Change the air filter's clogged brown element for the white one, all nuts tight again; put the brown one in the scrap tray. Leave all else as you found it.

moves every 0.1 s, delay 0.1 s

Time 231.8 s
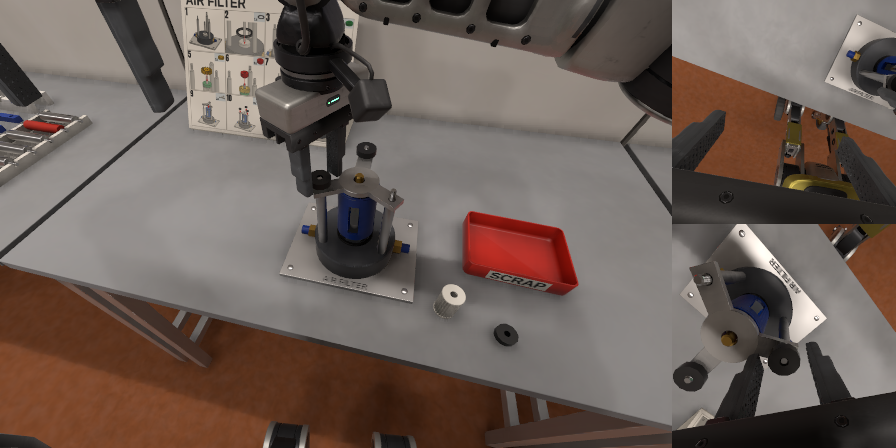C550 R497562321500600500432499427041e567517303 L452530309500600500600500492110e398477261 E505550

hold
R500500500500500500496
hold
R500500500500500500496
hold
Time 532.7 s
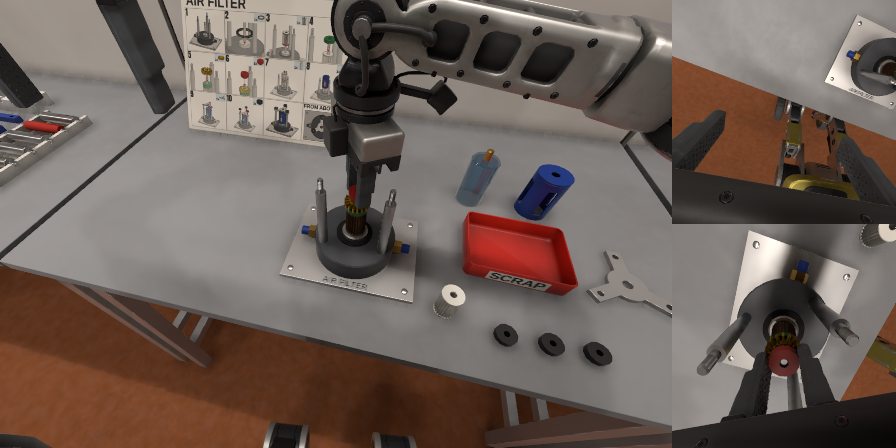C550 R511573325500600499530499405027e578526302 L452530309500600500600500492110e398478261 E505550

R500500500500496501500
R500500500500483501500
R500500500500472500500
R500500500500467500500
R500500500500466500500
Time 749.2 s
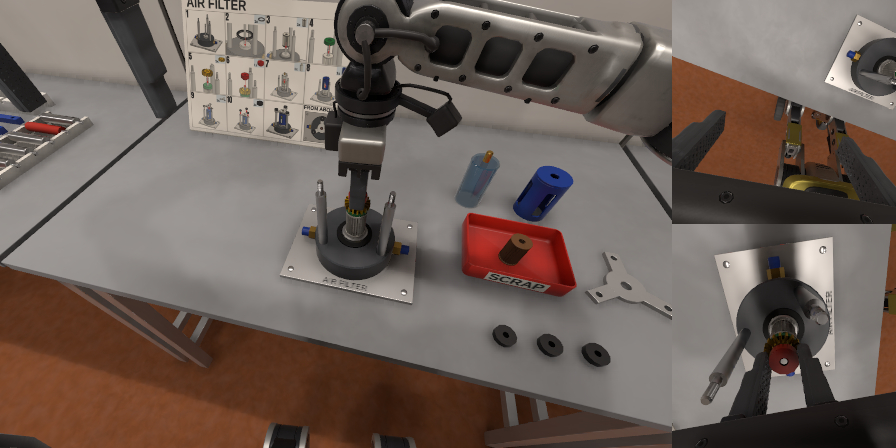C551 R508574323499600499486499401027e576527299 L449531307500600500600500491110e395478259 E505550

R500500500500509499500
R500500500500513499500
R500500500500515500500
R500500500500516500500
R500500500500516500500
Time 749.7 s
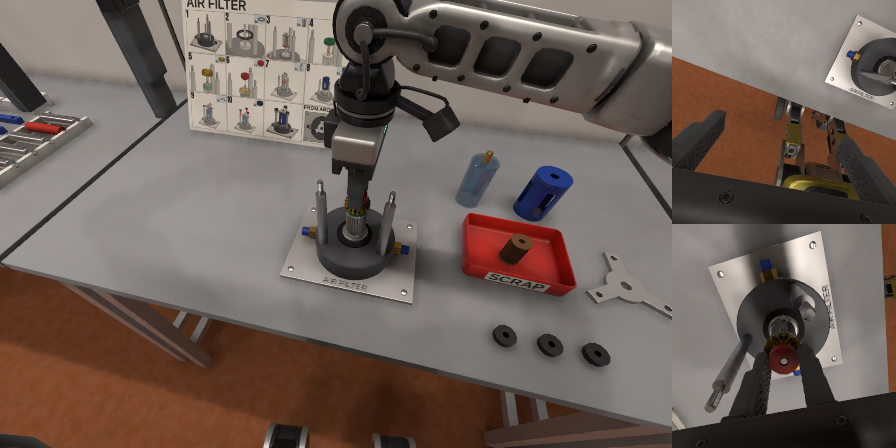C551 R508574323499600499470499405027e576527299 L449531307500600500600500491110e395478259 E505550

R500500500500515500500
R500500500500515500500
R500500500500515500500
R500500500500516500500
R500500500500516500500
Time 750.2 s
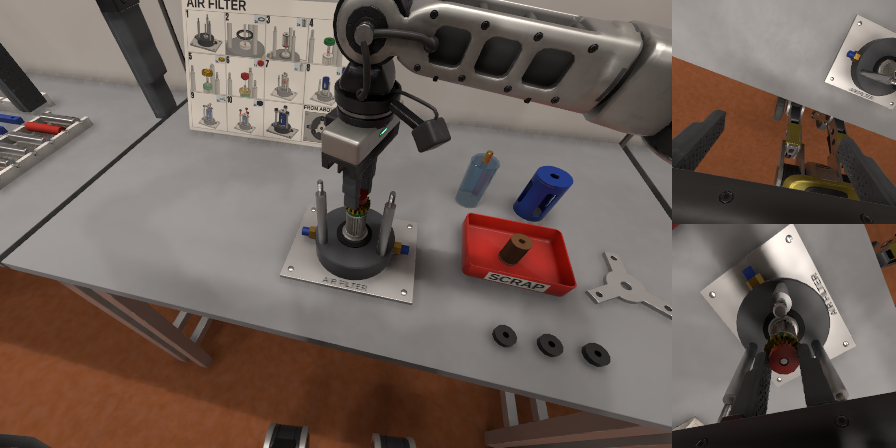C551 R508574323499600500446499416027e576527299 L449531307500600500600500491110e395478259 E505550

R500500500500515500500
R500500500500515500500
R500500500499516500500
R500500500499516500500
R500500500500515500500
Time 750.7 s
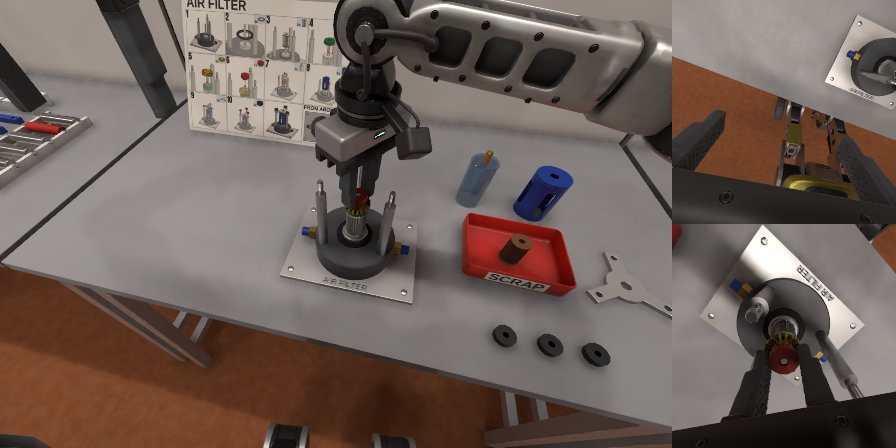C551 R508574323499600500424499435027e576527299 L449531307500600500600500491110e395478259 E505550

R500500500500515500500
R500500500500515500500
R500500500500513499500
R500500500500507499500
R500500500500502500500
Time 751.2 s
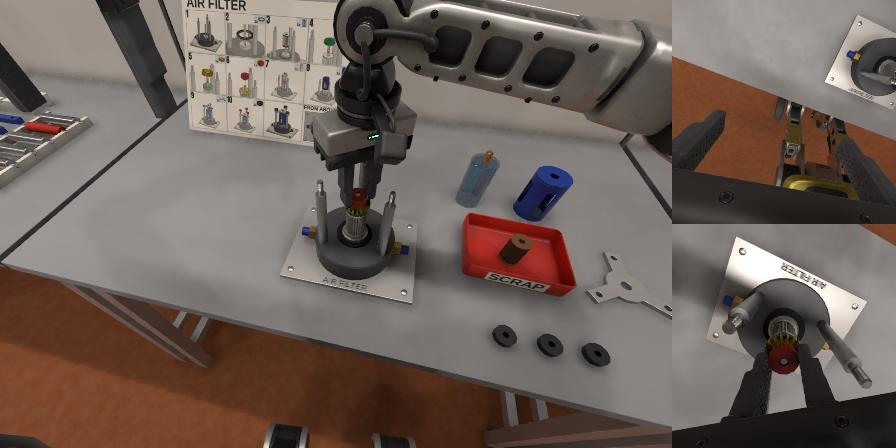C551 R508574323499600500409499459027e576527299 L449531307500600500600500491110e395478259 E505550

hold
hold
R500500500500506500500
R500500500500521500500
R500500500500533500500
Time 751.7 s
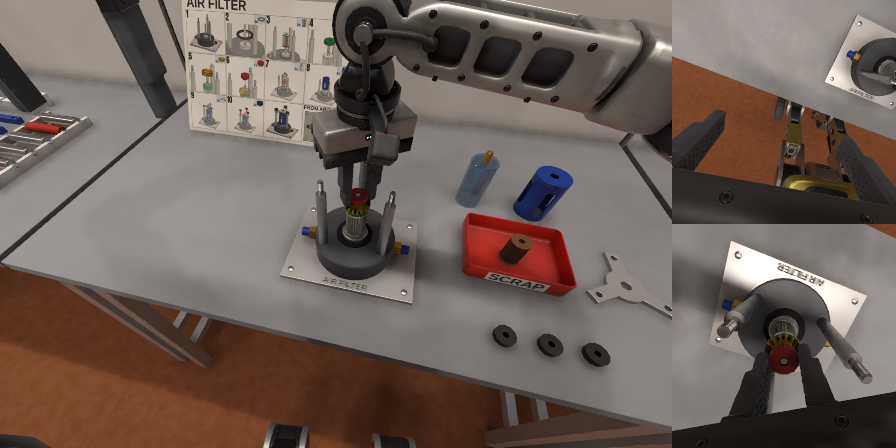C551 R508574323500600500406499466027e576527299 L449531307500600500600500491110e395478259 E505550

R500500500500538500500
R500500500500539499500
R500500500499539499500
R500500500499539500500
R500500500500539500500
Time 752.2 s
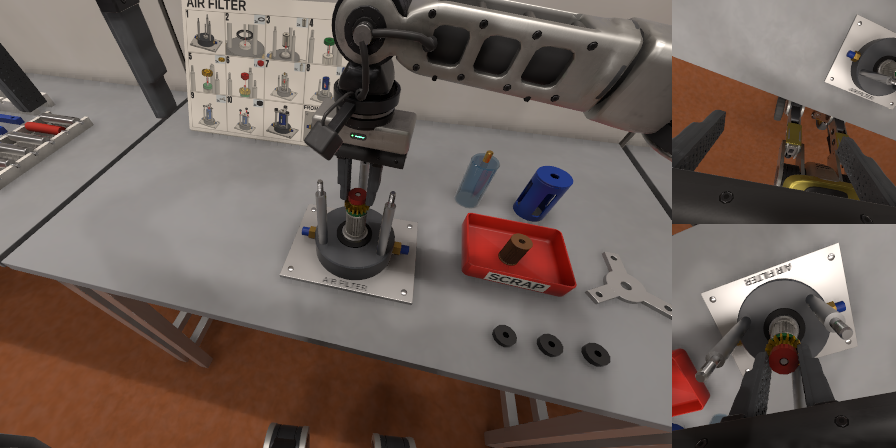C551 R508574323500600499408500539027e576526299 L449531307500600500600500491110e395478259 E505550

R500500500500539499500
R500500500500539499500
R500500500500539499500
R500500500499539500500
R500500500499533500500
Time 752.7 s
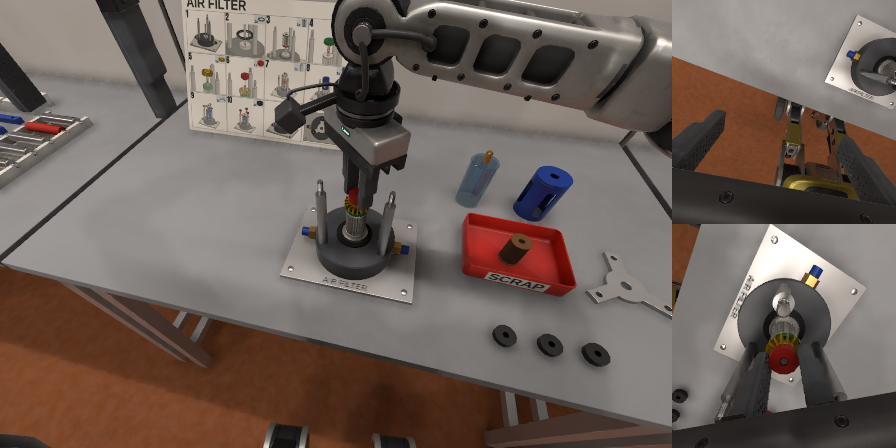C551 R508574323500600500457500590027e576526299 L449531307500600500600500491110e395478259 E505550

R500500500500519500500
R500500500500506499500
hold
hold
R500500500500500500515
